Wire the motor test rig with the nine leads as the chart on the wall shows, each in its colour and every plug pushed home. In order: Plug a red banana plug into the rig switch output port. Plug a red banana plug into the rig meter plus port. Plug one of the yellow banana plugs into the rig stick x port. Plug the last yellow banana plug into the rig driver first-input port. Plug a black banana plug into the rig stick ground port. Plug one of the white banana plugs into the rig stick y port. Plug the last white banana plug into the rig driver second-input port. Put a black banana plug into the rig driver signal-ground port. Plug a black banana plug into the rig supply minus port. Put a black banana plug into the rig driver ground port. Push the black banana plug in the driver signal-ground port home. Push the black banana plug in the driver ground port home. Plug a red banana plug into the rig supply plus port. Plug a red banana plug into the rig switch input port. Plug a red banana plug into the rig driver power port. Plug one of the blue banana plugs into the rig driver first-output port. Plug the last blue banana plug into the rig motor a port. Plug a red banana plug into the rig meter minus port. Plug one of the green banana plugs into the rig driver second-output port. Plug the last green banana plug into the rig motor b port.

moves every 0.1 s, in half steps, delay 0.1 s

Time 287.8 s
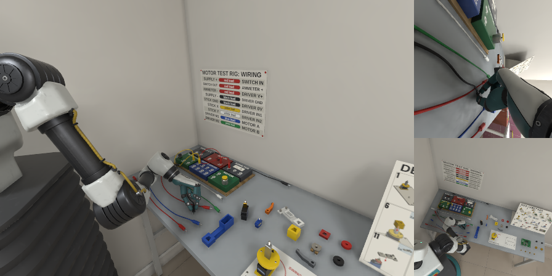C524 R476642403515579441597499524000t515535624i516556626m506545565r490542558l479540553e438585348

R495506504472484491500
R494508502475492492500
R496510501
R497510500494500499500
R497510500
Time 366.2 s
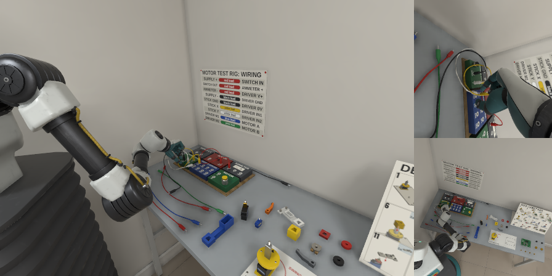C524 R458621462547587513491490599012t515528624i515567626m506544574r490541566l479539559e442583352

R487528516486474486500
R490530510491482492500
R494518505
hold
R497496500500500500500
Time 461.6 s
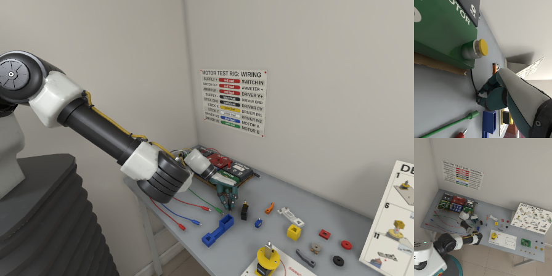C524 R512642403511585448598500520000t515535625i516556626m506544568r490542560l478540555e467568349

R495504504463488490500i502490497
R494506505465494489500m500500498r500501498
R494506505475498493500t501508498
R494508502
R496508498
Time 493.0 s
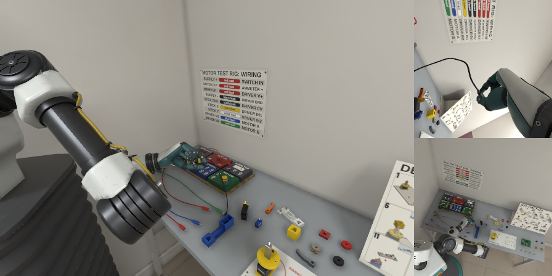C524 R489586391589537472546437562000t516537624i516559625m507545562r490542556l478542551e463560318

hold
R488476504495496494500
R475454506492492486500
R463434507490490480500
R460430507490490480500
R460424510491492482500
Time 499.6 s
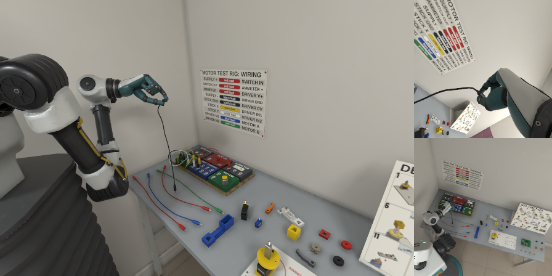C524 R459537420578560485558437552000t515537624i516559625m507545562r490542556l478542551e417589376

hold
hold
hold
hold
hold
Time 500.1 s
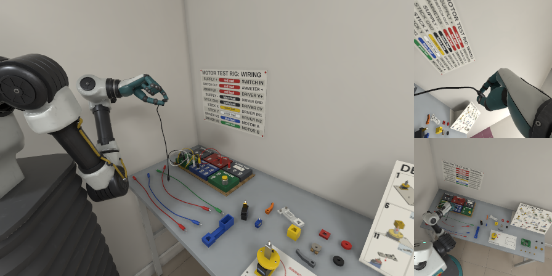C524 R459537420578560485558437552000t515537624i516559625m507545562r490542556l478542551e417589376

hold
hold
hold
hold
hold
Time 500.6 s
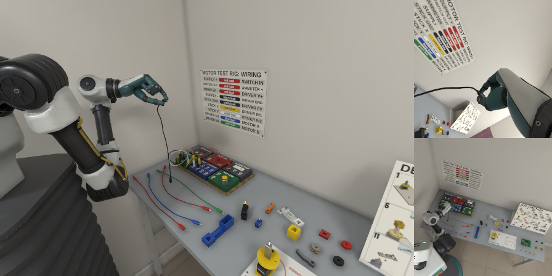C524 R459537420578560485558437552000t515537624i516559625m507545562r490542556l478542551e417589376

hold
hold
hold
hold
Rt503509498
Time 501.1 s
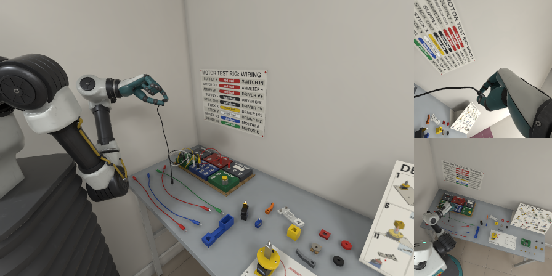C524 R459537420578560485558437552000t515537624i516559625m507545562r490542556l478542551e417589376

hold
hold
hold
hold
hold
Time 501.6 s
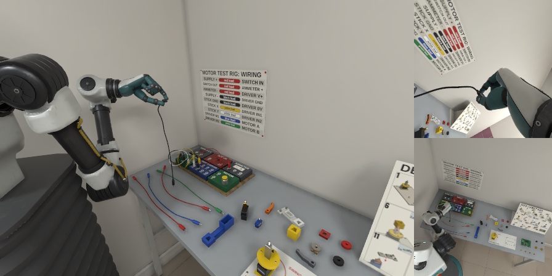C524 R459537420578560485558437552000t516537625i516559625m507545562r490542556l478542551e417589376

hold
hold
hold
hold
hold
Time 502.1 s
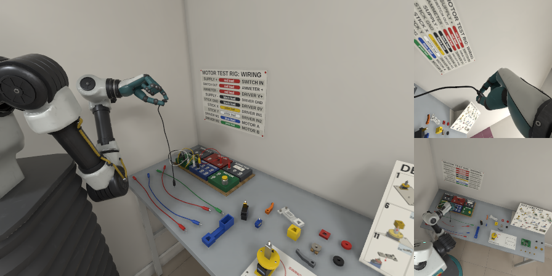C524 R459537420578560485558437552000t516537625i516559625m507545562r490542556l478542551e417589376

hold
hold
hold
hold
hold
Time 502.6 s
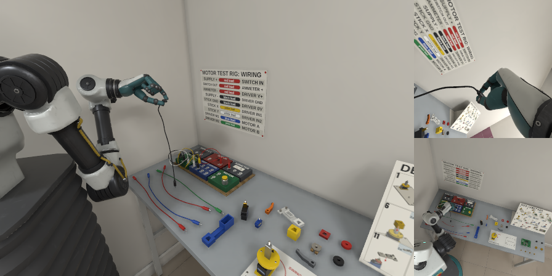C524 R459537420578560485558437552000t516537625i516559625m507545562r490542556l478542551e417589376

hold
hold
Rt500509497
hold
hold
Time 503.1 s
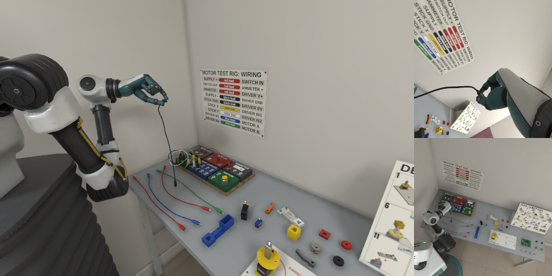C524 R459537420578560485558437552000t516537625i516559625m507545562r490542556l478542551e417589376

hold
hold
hold
hold
hold
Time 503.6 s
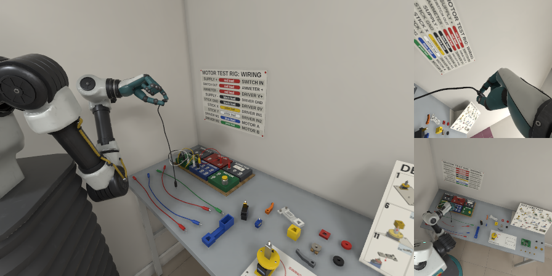C524 R459537420578560485558437552000t515537625i516559625m507545562r490542556l478542551e417589376

hold
hold
hold
hold
hold
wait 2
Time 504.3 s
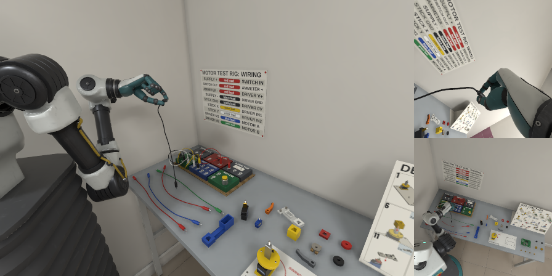C524 R459537420578560485558437552000t515537625i516559625m507545562r490542556l478542551e417589376

Rt502509497
hold
hold
hold
hold
hold
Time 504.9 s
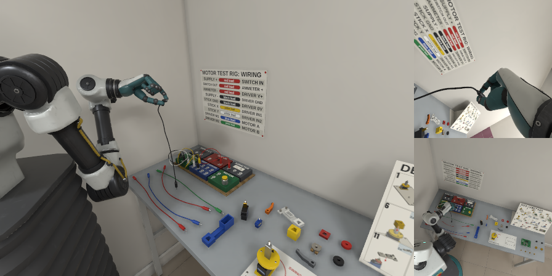C524 R459537420578560485558437552000t515537624i516559625m507545562r490542556l478542551e417589376

hold
hold
hold
hold
hold
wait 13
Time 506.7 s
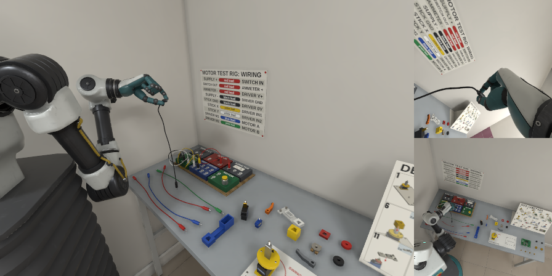C524 R459537420578560485558437552000t515537624i516559625m507545562r490542556l478542551e417589376

hold
hold
hold
hold
hold
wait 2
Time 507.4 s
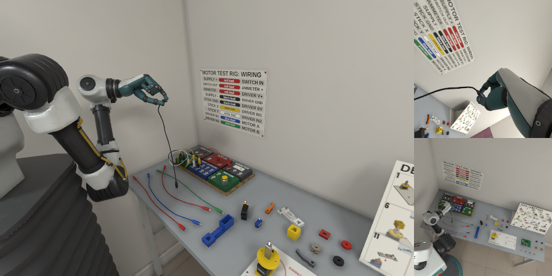C524 R459537420578560485558437552000t515537624i516559625m507545562r490542556l478542551e417589376

hold
hold
hold
hold
hold
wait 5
